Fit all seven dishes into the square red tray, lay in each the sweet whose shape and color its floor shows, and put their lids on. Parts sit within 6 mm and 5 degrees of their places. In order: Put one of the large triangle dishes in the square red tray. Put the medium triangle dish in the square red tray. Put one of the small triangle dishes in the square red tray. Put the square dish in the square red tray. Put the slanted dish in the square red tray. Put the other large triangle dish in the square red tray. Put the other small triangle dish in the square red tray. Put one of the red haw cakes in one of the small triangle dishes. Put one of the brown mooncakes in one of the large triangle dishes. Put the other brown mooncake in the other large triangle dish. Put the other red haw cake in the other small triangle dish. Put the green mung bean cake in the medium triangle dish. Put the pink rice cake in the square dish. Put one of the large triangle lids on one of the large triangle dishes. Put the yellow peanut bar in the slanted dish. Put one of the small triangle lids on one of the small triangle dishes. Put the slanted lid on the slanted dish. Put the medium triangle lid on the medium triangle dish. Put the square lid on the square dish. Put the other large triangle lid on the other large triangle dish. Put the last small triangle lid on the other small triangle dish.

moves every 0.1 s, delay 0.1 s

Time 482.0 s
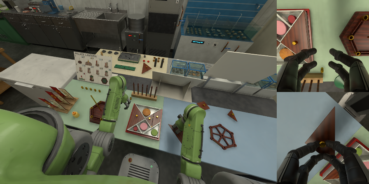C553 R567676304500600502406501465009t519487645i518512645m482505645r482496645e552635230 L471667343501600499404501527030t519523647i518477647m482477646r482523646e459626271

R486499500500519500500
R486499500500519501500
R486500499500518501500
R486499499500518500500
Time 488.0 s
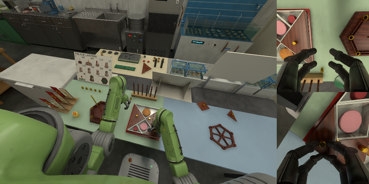C553 R536688307501600501453500588014t519484645i518515646m482508646r482494646e552647231 L471668343501600499404501527030t519523647i518477647m482477646r482523646e459627272

Rt500490500i500509500m500513500r500488500
Rt500490501i500510501m500514501r500485501
Rt500493501i500507501r500486501
Rt500500501i500502501
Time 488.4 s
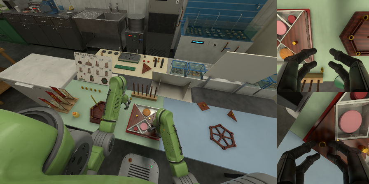C553 R536688307501600501453500588032t519475646i518523646m482520646r482481646e552647231 L471668343501600499404501527030t519523647i518477647m482477646r482523646e459627272

hold
hold
Rt499502500m500501500
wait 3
R500494499
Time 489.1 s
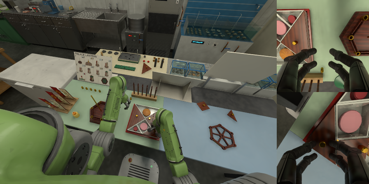C553 R536688307501600501453500588029t518477646i518523647m482523646r482477647e552647231 L471668343501600499404501527030t519523647i518477647m482477646r482523646e459627272

R501488499t500500501
R503478500
R507473502501500500500
R518477506502498498500
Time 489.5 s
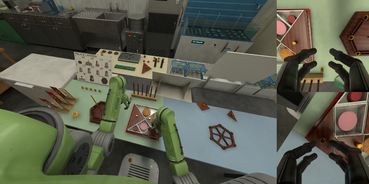C553 R537680307501600502453499588029t518477647i518523647m482523646r482477647e552645233 L471668343501600499404501527030t519523647i518477647m482477646r482523646e459627272

R530487511502496496500t500500499
R538494515502495495500
R541497517503494495500
R542498517503494495500
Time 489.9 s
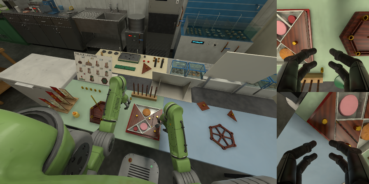C553 R552676313506600505447499585029t518477646i518523647m482523646r482477647e552644236 L471668343501600499404501527030t519523647i518477647m482477646r482523646e459627272

R541498516503494495500
R542498516504494495500
R542498517504494495500
R542498517504494494500
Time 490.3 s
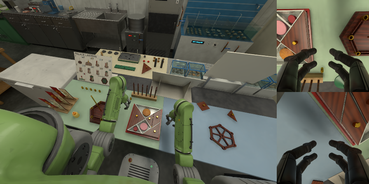C553 R569676321511599510440499580029t518477646i518523647m482523646r482477647e554644241 L471668343501600499404501527030t519523647i518477647m482477646r482523646e459627272

R541498516504494494500
R542498516504494495500
R542498517503494495500
R542498517504494495500
